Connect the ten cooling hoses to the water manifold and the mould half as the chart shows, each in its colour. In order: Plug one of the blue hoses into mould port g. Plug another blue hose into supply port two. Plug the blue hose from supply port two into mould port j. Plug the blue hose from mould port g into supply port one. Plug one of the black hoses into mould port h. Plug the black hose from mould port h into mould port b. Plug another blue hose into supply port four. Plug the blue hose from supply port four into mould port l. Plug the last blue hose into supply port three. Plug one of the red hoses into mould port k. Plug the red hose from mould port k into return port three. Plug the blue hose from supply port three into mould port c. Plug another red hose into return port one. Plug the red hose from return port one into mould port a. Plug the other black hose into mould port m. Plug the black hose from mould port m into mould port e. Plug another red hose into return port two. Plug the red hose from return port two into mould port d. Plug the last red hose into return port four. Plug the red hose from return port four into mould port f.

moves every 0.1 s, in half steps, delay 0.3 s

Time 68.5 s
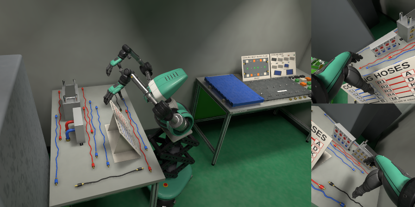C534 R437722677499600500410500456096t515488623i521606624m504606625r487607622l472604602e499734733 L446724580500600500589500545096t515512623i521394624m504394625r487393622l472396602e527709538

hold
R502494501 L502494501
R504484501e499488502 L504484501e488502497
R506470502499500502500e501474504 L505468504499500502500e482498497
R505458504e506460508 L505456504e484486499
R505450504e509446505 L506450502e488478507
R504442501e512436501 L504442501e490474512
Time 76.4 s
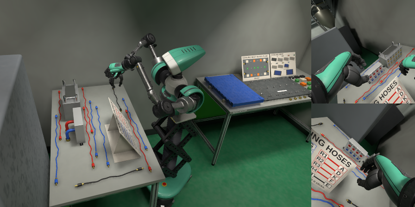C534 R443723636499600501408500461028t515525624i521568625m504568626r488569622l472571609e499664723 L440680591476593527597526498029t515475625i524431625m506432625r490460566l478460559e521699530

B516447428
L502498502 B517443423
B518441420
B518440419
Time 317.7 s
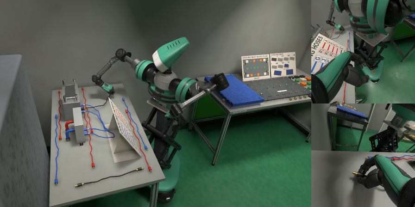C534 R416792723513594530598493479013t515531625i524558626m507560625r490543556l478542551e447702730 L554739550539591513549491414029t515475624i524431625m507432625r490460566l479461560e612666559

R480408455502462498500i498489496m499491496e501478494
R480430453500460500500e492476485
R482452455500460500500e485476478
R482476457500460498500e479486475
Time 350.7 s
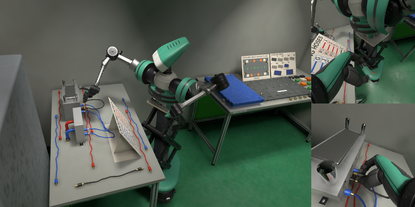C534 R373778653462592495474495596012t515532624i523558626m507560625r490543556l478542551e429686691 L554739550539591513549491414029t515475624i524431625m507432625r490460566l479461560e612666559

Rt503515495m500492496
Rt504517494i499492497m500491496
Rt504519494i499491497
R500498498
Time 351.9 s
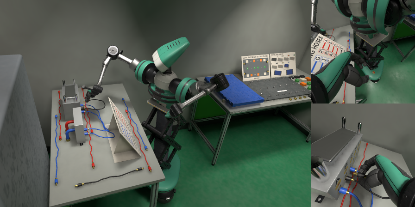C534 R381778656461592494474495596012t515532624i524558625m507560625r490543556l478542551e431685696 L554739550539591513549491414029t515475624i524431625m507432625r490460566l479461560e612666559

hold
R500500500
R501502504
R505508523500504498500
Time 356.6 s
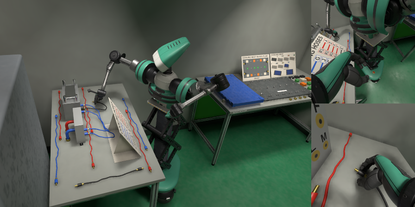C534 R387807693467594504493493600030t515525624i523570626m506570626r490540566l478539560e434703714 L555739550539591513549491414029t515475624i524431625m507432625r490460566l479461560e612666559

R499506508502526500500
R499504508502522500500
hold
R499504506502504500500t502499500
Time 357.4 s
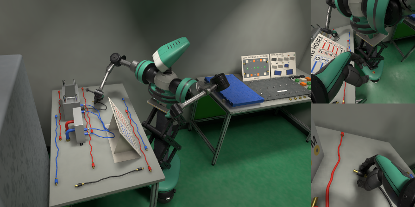C534 R387807694468594510511493599032t514522624i523570626m506570626r490540566l478539560e434710717 L555739550539591513549491414029t515475624i524431625m507432625r490460566l479461560e612666559

R499504504i500494500m500494500
Rt500505500i500494500m500494500
Ri500494500
Rt500504500i500494500m500494500
Rt500504500i500494500m500494500
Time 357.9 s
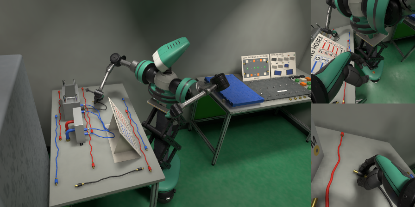C534 R386807694468594510511493599021t515527624i524563626m506564626r490540566l478539560e434711717 L555739550539591513549491414029t515475624i524431625m507432625r490460566l479461560e612666559

Rt499500500i500499499
Rt500506499i499496499m500498499
Rt501513496i499493497m500495497r500500497l501500498
Rt502520494i498490497m499492496
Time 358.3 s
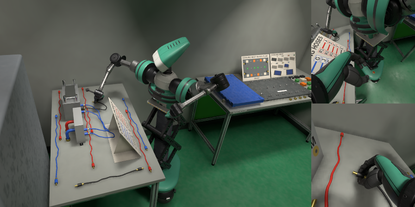C534 R386807695468594511512493599015t515529625i524559626m506560626r490540566l478539560e434711717 L555739550539591513549491414029t515475624i524431625m507432625r490460566l479461560e612666559

R500504500t502519494i498490496r500500497l501500497
Rr500500497l501500497
Rm500492496r500500497
Rr500500497l500500498
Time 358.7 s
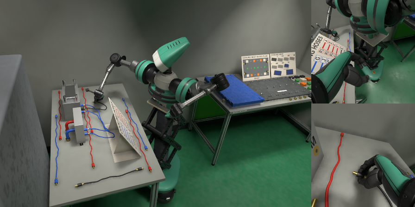C534 R386807695468594511511493599013t515530624i524558626m506559625r490540564l479539558e434711717 L555739550539591513549491414029t515475624i524431625m507432625r490460566l479461560e612666559

Rr500500497l500500498
hold
R500498500r500501497l500501498
R500482500
R501462496t502516495m499493497l500501498
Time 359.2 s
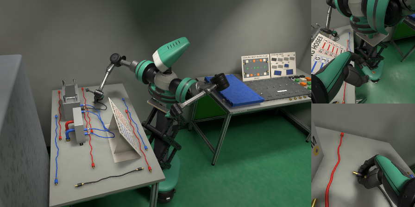C534 R386807694468594511511493599013t515531624i524558626m507559625r490540559l479539554e434711717 L555739550539591513549491414029t515475624i524431625m507432625r490460566l479461560e612666559

R500438486500498500500t502514496i499492498m499494498r499501499
R500426472500496500500t501513496i499493498m500495498l500501499
R500420454500492500500t502515495i499492497m500494497r500502499
R502428442500484498500t502516495i498490497m500492497
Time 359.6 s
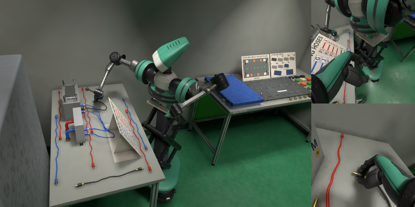C534 R386802694468594510511493599013t515530624i524558626m506559625r490541557l479540552e434702714 L554739550539591513549491414029t515475624i524431625m507432625r490460566l479461560e612666559

R501444434498476498500t502518494i498490496m499492496
R499462433498470500500t502517495i498491497l500501500
R499474435498466500500t502513496i498493497m499494497
R501478434498466500500m500495498r499501500
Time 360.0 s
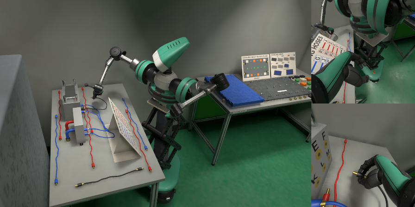C534 R387787684468594507502493600013t515530624i524558626m507559625r490542556l478541551e435693711 L554739550539591513549491414029t515475624i524431625m507432625r490460566l479461560e612666559

R500470425498468500500
R501464423498474500500
R501466436498482500500
R500474456498490500500
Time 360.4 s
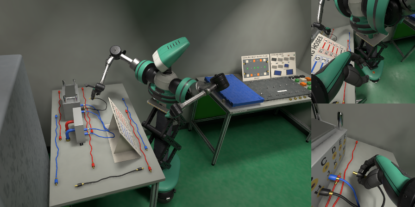C534 R386781670467594499479494598013t515530624i523558626m506559625r490543556l478542551e434690708 L554739550539591513549491414029t515475624i524431625m507432625r490460566l479461560e612666559

R499486480
R499496496500498500500
R500500500
hold
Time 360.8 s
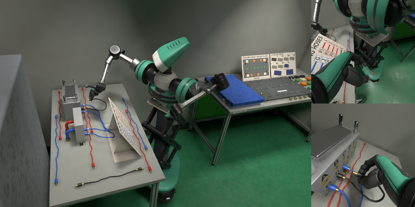C534 R387775658468594494468495595013t515530624i523558626m506559625r490543556l478542551e433688704 L554739550539591513549491414029t515475624i524431625m507432625r490460566l479461560e612666559

hold
hold
R486502498500502502500
R473508494
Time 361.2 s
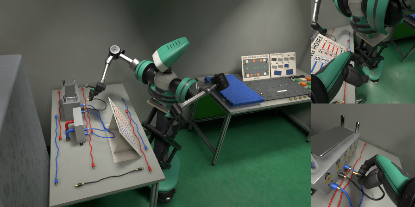C534 R386775657468594494468495594013t515530624i523558626m506559625r490543556l478542551e433688704 L554739550539591513549491414029t515475624i524431625m507432625r490460566l479461560e612666559

R459512490497504504500
R453514487497504504500
R457510488t502514496
R465506489500502502500t502516495i499491497m499493497
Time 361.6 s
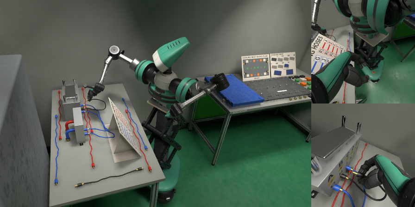C534 R382777656466594494469495595013t515530624i523558626m506559625r490543556l478542551e431689701 L554739550539591513549491414029t515475624i524431625m507432625r490460566l479461560e612666559

R475502492t502518495i499490497m499492497
R481500493t502513497i499493498m500495498
R486498496
R490498499t502513496
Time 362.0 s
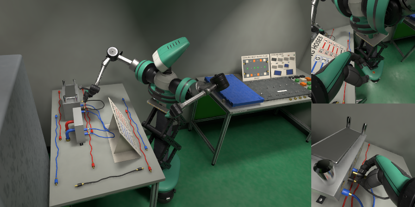C534 R374778654465594495471495596013t515530624i524558626m506559625r490543556l478542551e429689695 L554739550539591513549491414029t515475624i524431625m507432625r490460566l479461560e612666559

R494498499500500502500m499494497
Rt503514496
Rt503513496
hold
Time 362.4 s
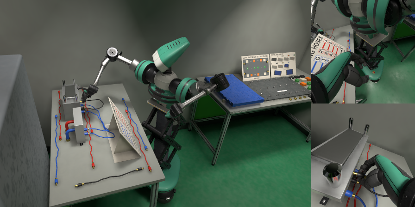C534 R372778654465593494471495596013t514530624i524558626m506560625r490543556l478542551e429689694 L555739550539591513549491414029t515475624i524431625m507432625r490460566l479461560e612666559

R498500500t504515495i499492497m500493497
R494500497500504500500t504518495i498491497m500492497
R489500494500508500500
R487500494500510500500t505519494m500491496
R487500494t506522493i498489496m499489495
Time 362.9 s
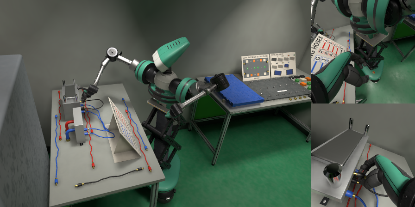C534 R371778653464593495472495596013t514530624i524557626m506560625r490543556l478542551e429689693 L555739550539591513549491414029t515475624i524431625m507432625r490460566l479461560e612666559

R488500496t507524491i498489495m499488494
R492502499500498500500t507525491i498488495m499487494
R494500499m500488494
hold
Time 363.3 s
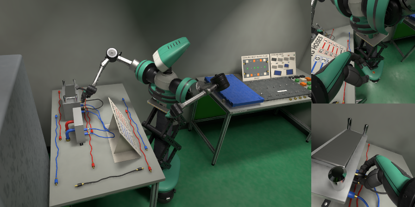C534 R370778653464593496476495597013t513531624i523557626m506560625r490543556l478542551e428689691 L555739550539591513549491414029t515475624i524431625m507432625r490460566l479461560e612666559

hold
hold
R496500499t504513496i499494498m499494497
R500500500t500499500i500499500m500499500
